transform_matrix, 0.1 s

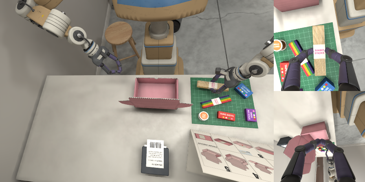R 342 -186 970, 19 52 -83, -94 35 1, 0, tips 0 -4 146, 0 7 147. L 367 280 862, -5 -34 -94, -99 15 0, 27, tips 0 22 146, 0 -21 146. Base. Camera 659 20 1573, -33 -16 -93, -8 99 -15
right matrix: -0.295 -0.936 0.191 0.342 -0.776 0.352 0.523 -0.186 -0.557 0.006 -0.831 0.970; gripper: 0.000; thumb: 0.000 -0.004 0.146; index: 0.000 0.007 0.147
left matrix: -0.140 -0.989 -0.048 0.367 -0.930 0.148 -0.337 0.280 0.341 -0.002 -0.940 0.862; gripper: 0.027; thumb: 0.000 0.022 0.146; index: 0.000 -0.021 0.146
base: 0.000 0.000 0.000

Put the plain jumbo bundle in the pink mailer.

right matrix: -0.295 -0.936 0.191 0.342 -0.776 0.352 0.524 -0.186 -0.558 0.007 -0.830 0.970; thumb: 0.000 0.007 0.140; index: 0.000 -0.012 0.138
left matrix: -0.107 -0.994 -0.038 0.376 -0.934 0.113 -0.339 0.244 0.341 -0.001 -0.940 0.888; gripper: 0.012; thumb: 0.000 0.007 0.140; index: 0.000 0.001 0.137
